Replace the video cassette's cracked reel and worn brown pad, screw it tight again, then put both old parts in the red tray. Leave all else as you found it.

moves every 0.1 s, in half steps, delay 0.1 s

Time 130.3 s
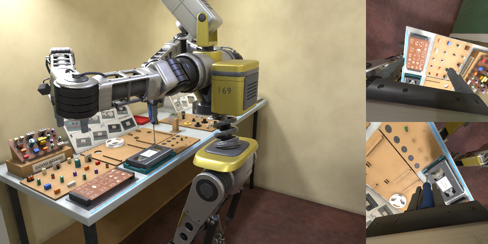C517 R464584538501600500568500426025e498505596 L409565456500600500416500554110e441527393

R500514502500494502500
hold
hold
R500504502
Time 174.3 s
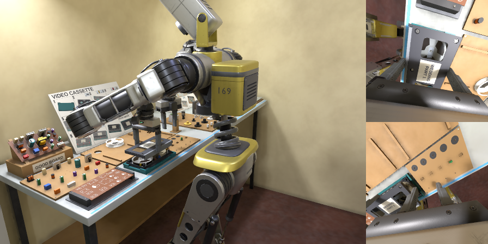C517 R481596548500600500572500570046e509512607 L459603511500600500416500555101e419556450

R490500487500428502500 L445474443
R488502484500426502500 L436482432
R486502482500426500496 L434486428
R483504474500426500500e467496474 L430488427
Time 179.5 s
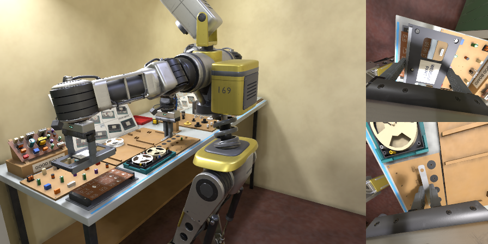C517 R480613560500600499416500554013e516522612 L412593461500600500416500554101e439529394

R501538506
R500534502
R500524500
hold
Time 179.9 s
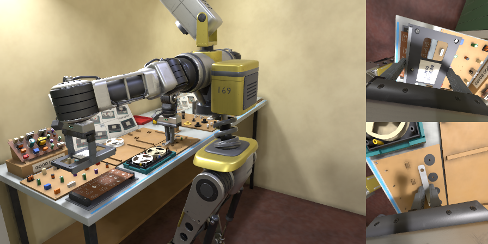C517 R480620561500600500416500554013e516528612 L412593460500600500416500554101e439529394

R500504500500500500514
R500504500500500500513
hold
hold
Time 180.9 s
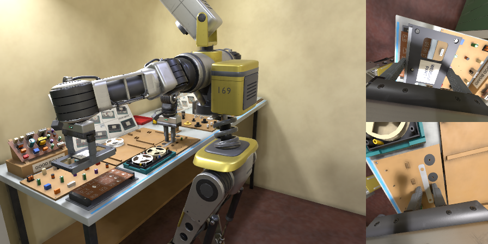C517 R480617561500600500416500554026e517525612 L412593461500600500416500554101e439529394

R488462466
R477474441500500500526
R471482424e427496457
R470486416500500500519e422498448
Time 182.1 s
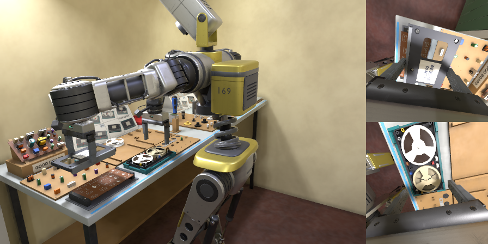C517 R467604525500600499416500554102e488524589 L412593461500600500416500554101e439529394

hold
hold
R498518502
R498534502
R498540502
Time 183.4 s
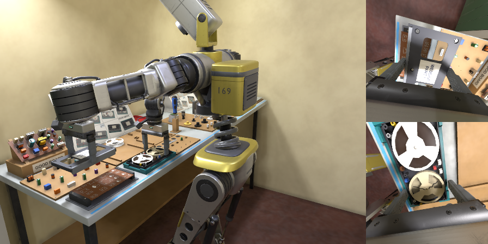C517 R467616525500600499416500554099e487532587 L412593460500600500416500554101e439529394

R500500500
Re498496498
R500500500500500500494
hold
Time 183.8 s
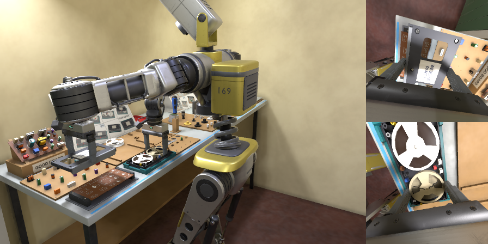C517 R467616525500600500416500554085e487531587 L412593461500600500416500554101e439529394

hold
R500486500
R500468502
R500450504
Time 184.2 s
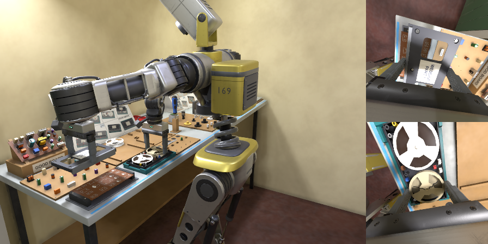C517 R467613525500600500416500554085e487529588 L412593460500600500416500554101e439529394

R497444510
R491462537
R488484567
R485500587
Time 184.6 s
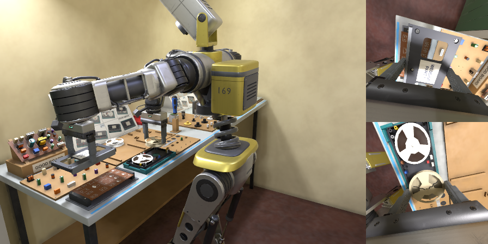C517 R465605533500600500416500554085e493523594 L412593460500600500416500554101e439529394

R484504595e552486551
R483504593
R483504589
R484504585
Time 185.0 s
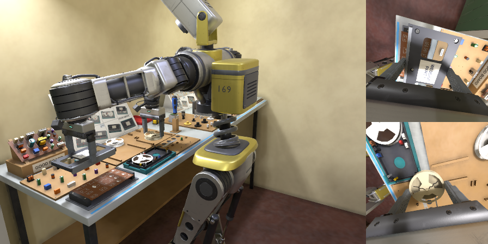C517 R462605553500600500416500554085e504522604 L412593460500600500416500554101e439528394

R485504587
R485510587
R484516581
R489520555
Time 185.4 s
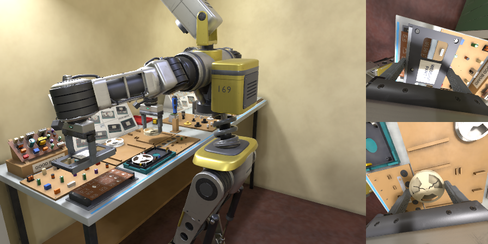C517 R458608572500600500416500554085e512523610 L412593461500600500416500554101e439528394

R492522529
R495528511
R498534502
R500532498
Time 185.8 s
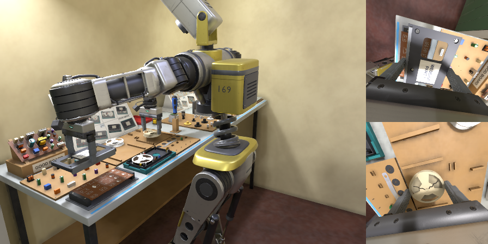C517 R457614576500600500416500554085e512526610 L412593460500600500416500554101e439528394

R500524500
R500512500
R500502500500500500514
R500500500500500500513
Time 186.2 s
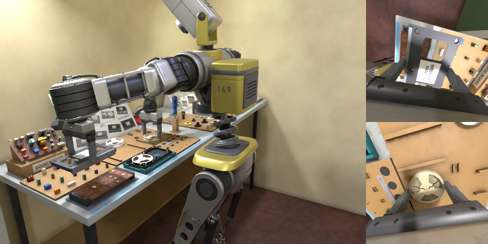C517 R457617576500600500416500554093e511528609 L412593460500600500416500554101e439528394

hold
R500500500
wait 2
R500484500
R500466500
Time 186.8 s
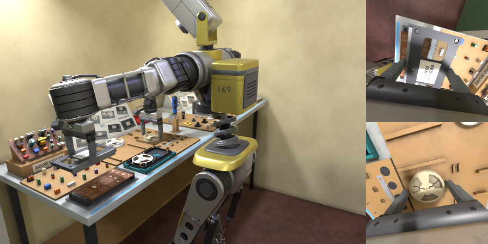C517 R457617576500600500416500554098e512528609 L412593460500600500416500554101e439528394

R492456499
R481454494498500500504
R452466484
R425484473
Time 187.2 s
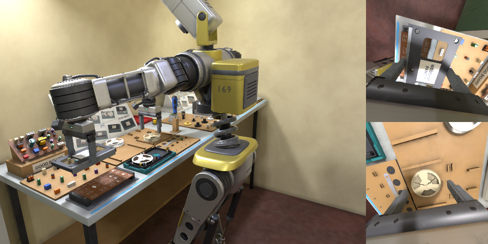C517 R454607575500600499416500554102e509524608 L412593461500600500416500554101e439528394

R409494467
R403494466
R403494470
R407496471
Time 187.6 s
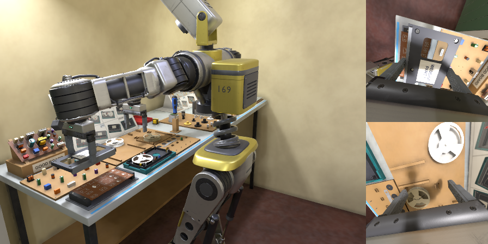C517 R433605568500600499416501554102e493527595 L412593460500600500416500554101e439528394

R417498474
R430500477
R450500484
R467500490
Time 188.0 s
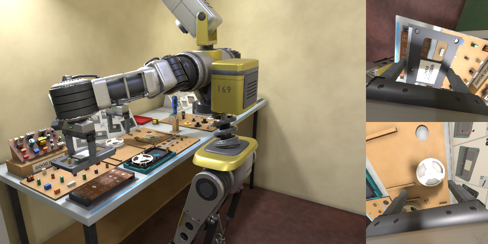C517 R416605562501600499416501554102e483531580 L412593460500600500416500554101e439528394

R482500498
hold
hold
hold
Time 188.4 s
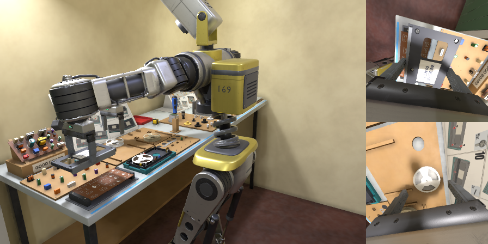C517 R413605562500600499416501554102e481532577 L412593461500600500416500554101e439528394

R500518498
R500536498
R502546498
R500544498
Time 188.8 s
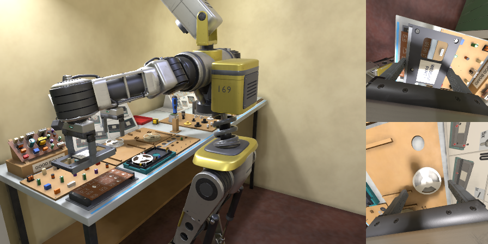C517 R413610561500600499416500554102e481536576 L412593460500600500416500554101e439528394

R500538498
R500528500
R500514502
R500504500
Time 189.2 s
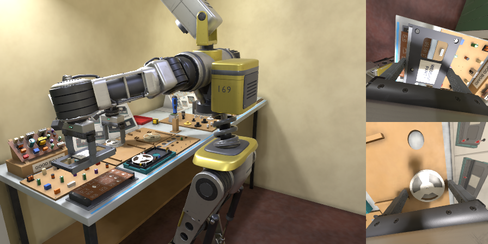C517 R413618561500600499416500554102e481540573 L412593460500600500416500554101e439528394

hold
R500500500502500500478
hold
R500500500500500500500
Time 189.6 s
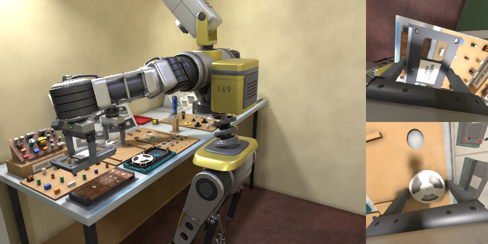C517 R413618561500600500416500554085e481540573 L412593460500600500416500554101e439528394

hold
R500500500500500500494
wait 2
R500484500
R500464498
R504450497
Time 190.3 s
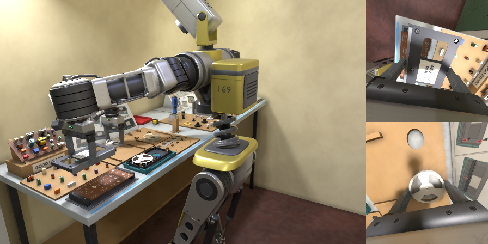C517 R413616561500600500416500554085e481537575 L412593461500600500416500554101e439528394

R515446490
R540460473
R564482455
R579496445e521470539
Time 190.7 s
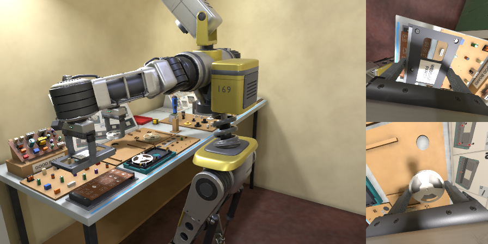C517 R420606557499600501416499554085e485530584 L412593460500600500416500554101e439528394

R584502440
R586502440
R586502442
R581500443
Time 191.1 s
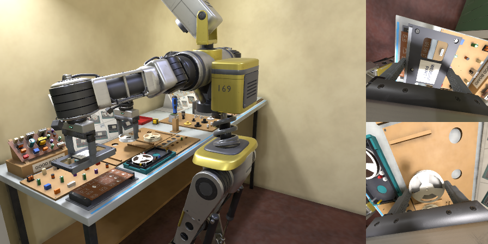C517 R438606544499600500416499554085e488525589 L412593460500600500416500554101e439528394

R581502447
R583504446
R582508441
R568512452e490500485
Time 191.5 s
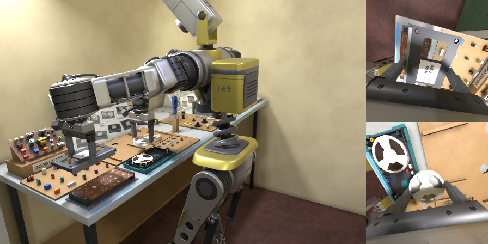C517 R456607532499600500416499554085e488524589 L412593461500600500416500554101e439528394

R552514466
R533512480
R518510488
R507506495
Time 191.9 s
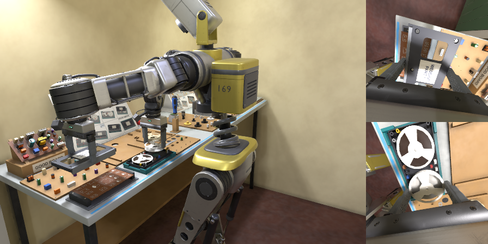C517 R467609525500600500416500554085e487525587 L412593461500600500416500554101e439528394

hold
hold
R500510502
R498520502
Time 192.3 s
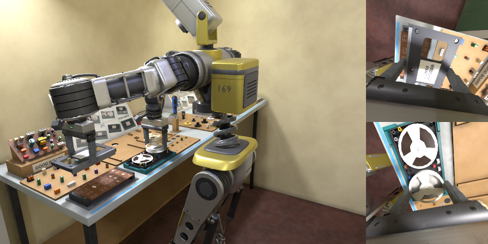C517 R467610524500600500416500554085e486526587 L412593461500600500416500554101e439528394

R498520502
R498516502
R500516500
R500516500
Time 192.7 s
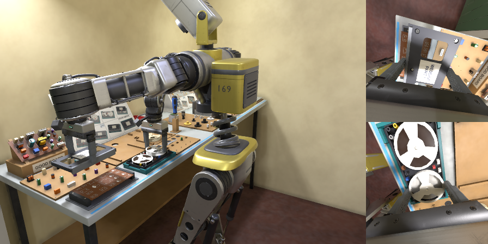C517 R467614525500600500416500554085e486528586 L412593460500600500416500554101e439528394

hold
R500502500
hold
hold
hold
